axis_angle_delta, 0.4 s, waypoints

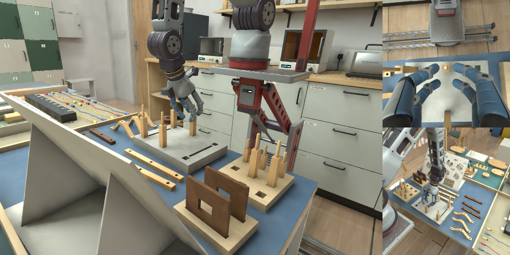R 540 -29 120, -43 1 -90, 3 100 0, 25, tips 18 -20 146, 18 21 146, -18 20 147, -18 -20 147. Base. Camera 1093 469 356, -70 -62 -36, -67 74 3

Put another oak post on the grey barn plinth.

position: 0.4 1.7 6.7; rotation: 0.17 0.97 -0.16 0.1; gripper: 2.5; thumb: 0.0 -0.1 0.0; index: 0.0 0.0 0.0; middle: 0.0 -0.1 -0.1; ring: 0.0 0.0 -0.1
